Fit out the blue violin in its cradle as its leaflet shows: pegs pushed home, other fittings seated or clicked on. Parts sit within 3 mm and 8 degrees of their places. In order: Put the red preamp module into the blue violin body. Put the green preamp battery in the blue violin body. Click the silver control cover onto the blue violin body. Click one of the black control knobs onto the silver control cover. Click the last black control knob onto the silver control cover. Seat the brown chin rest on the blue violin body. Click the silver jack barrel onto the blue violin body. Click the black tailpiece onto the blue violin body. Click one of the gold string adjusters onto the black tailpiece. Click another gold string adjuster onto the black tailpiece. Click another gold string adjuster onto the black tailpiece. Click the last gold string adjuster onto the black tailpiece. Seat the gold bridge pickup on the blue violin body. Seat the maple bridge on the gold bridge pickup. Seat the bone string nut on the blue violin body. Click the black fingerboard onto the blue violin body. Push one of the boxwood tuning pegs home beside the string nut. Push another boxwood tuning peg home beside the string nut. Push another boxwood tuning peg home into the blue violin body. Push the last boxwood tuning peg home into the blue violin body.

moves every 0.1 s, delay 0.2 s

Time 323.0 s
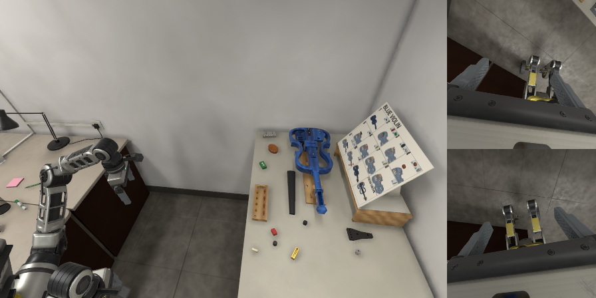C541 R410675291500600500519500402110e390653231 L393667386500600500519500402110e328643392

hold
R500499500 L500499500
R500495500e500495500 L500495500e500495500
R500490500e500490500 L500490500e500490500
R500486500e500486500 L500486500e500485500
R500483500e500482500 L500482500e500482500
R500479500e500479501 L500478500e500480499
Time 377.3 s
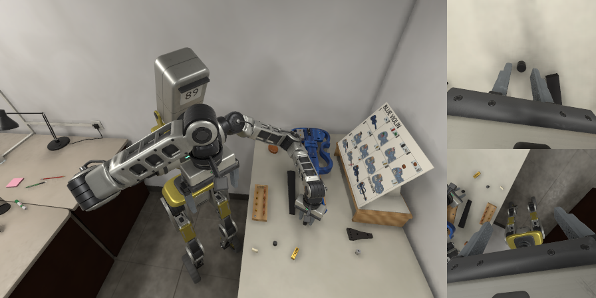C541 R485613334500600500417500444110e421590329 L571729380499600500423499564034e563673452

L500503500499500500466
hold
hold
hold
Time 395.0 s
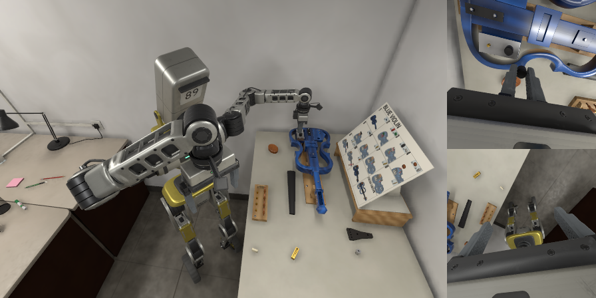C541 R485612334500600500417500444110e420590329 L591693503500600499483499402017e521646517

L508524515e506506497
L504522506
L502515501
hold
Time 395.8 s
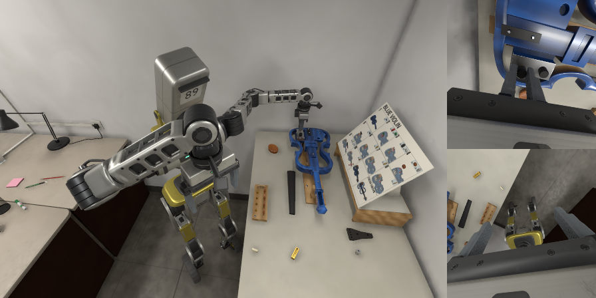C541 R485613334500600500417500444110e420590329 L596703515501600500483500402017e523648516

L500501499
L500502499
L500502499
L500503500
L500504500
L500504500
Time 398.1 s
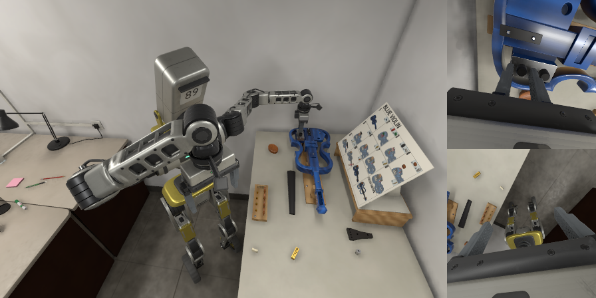C541 R485612334500600500417500444110e420590329 L596702514501600500482500402028e523648516

L464486494500528500540
L458490493500532500530e461500510
L469497494500523500500e471502506
L484503496500513501500e486502502
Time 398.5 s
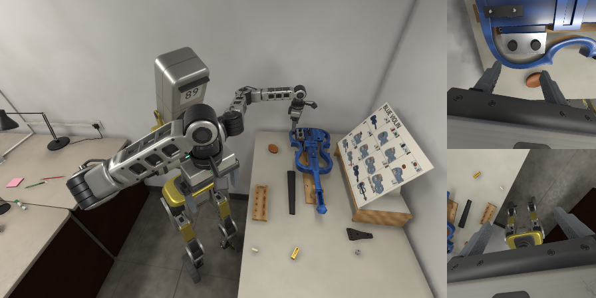C541 R485613334500600500417500444110e421590329 L582696511501600500447500415070e510646520

L491506497500508501500
L492506498500506500500
L492505499500506500500
L491505499500507501500e492492502
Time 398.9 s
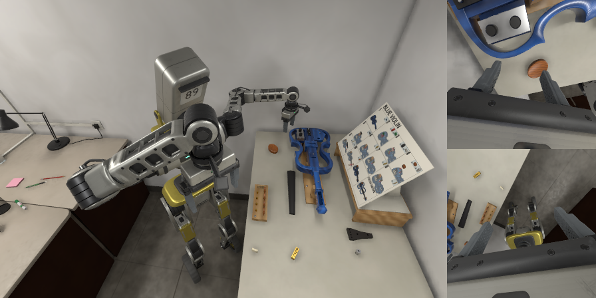C541 R485613334500600500417500444110e421590329 L576698510501600500435501424070e504647520

L492505498500507501500e494475503
L492504497500507500500e498448501
L491504498500507500500e501434497
L491505499499506500500e505447493
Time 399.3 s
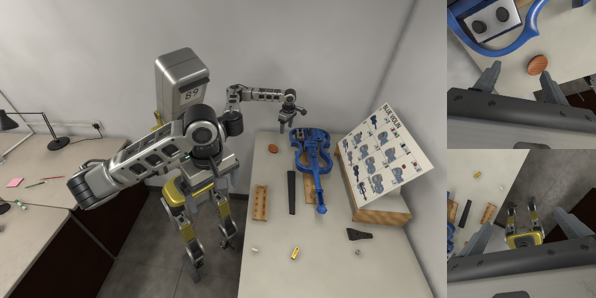C541 R485612334500600500417500444110e421590329 L573700509500600500428500431070e502642521

L490508498499507500500e503463493
L479522496500516500500e503468491
L469535494500524500500e503475492
L470536494500522500500e507486494
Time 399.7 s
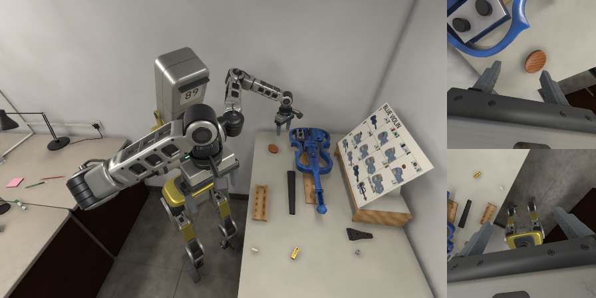C541 R485613334500600500417500444110e420590329 L566705508500600500417500445070e504615518

L478531496500517500500e513490495
L488525498500510500500e518494495
L496518499e519496495
L500509500e511498497
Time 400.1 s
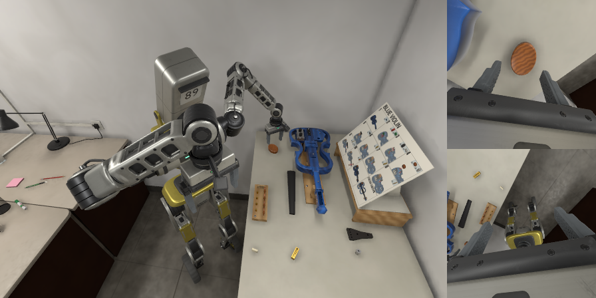C541 R485612334500600500417500444110e421590329 L557718506500600500405500467070e508611516

Le503499499
hold
hold
L500506500500498500500e510499497
L500513500500497500500e519499494
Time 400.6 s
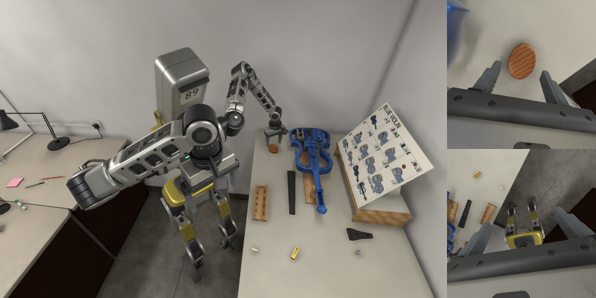C541 R485613334500600500417500444110e420590329 L557722506500600500405500468070e513610515

L500516500500498500500e518504496
L500517500
L500514500
L500511500
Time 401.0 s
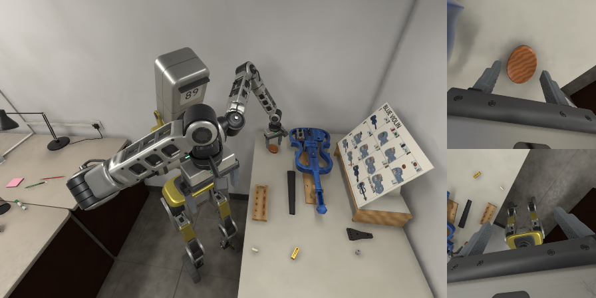C541 R485613334500600500417500444110e420590329 L556727506500600500406500466070e519610513

L500506500
L500503500
hold
L500500500
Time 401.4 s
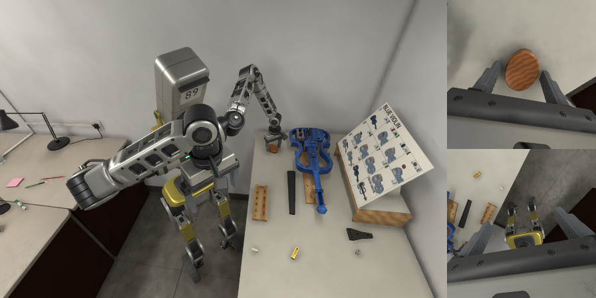C541 R485613334500600500417500444110e420590329 L557732506500600500406500466070e522614513

L500499500500499500460
L500500500500499500460
L500500500500500500460
L500500500500500500490
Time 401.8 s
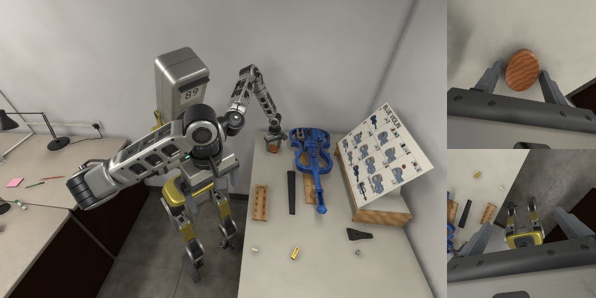C541 R485613334500600500417500444110e420590329 L556732506500600500406500465053e522614513

L500498500500500500490
L500490500500500500490
L500479500
L503466500500501500500
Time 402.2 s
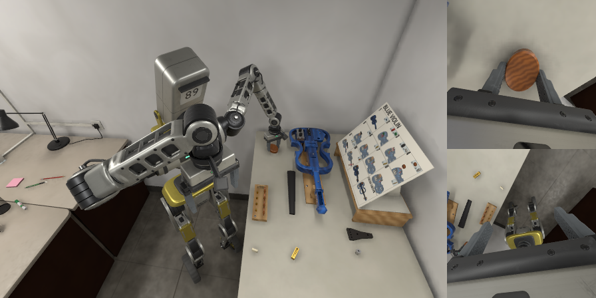C541 R485613334500600500417500444110e420590329 L556730506500600500406500465053e521612513

L508456501500502500500e479475495
L517453502500504500500e486477492
L526456502500506500500e492486494
L536462503499508500500e502497498
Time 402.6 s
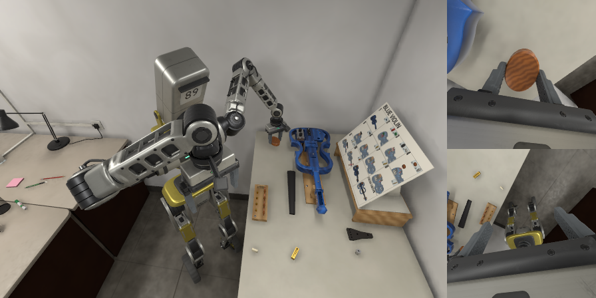C541 R485613334500600500417500444110e420590329 L560712506500600501405500468053e513603511

L544468504499509500500e512505500
L548474504500511500500
L550479504500511500500
L552486505500511500500
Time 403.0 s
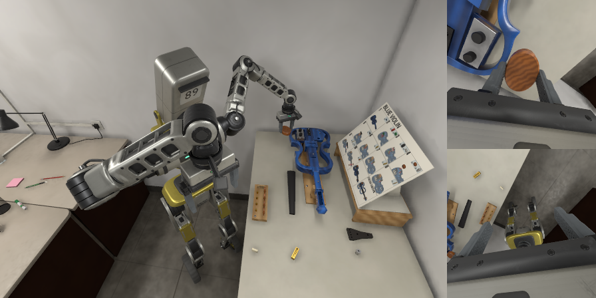C541 R485612334500600500417500444110e420590329 L578697508500600500402500482053e517604510

L554494505501512499500
L554502505501512499500
L553508505501511499500
L549512505501511499500
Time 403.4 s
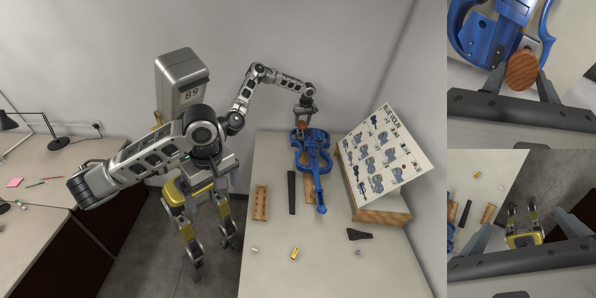C541 R485613334500600500417500444110e420590329 L602694511500600499400500500053e534614507

L545514505501510499500
L536517504501508499500
L526520503501506499500
L515518502
